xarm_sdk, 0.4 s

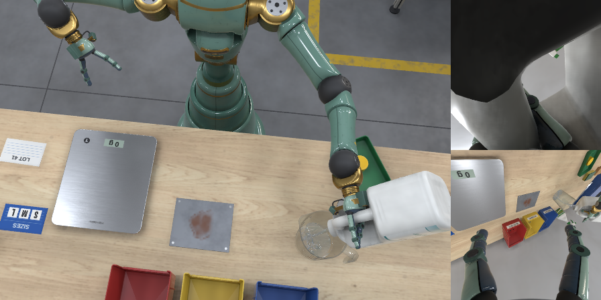R 309 -240 1201, 45 54 -70, -23 84 50, 83, tips 0 -50 96, 0 49 97. L 641 389 1193, 97 23 1, -19 84 -50, 0, tips 0 -16 94, 0 -19 104. Camera 790 113 2046, -35 -4 -94, -11 99 0
right.set_servo_cartesian([309.4, -240.0, 1200.8, 144.8, 30.4, 175.8])
right.set_gripper_position(850)
right.move_thumb(0.0, -49.5, 96.4)
right.move_index(0.0, 49.0, 96.9)
left.set_servo_cartesian([640.9, 388.7, 1193.0, -88.4, 59.7, -75.4])
left.set_gripper_position(0)
left.move_thumb(0.0, -16.0, 94.0)
left.move_index(0.0, -18.5, 103.9)

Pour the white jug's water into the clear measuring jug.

right.set_servo_cartesian([309.4, -240.2, 1200.8, 144.8, 30.4, 175.8])
left.set_servo_cartesian([643.6, 375.9, 1192.5, -89.4, 64.4, -77.4])
left.move_thumb(0.0, -41.4, 66.2)
left.move_index(0.0, 23.4, 86.5)
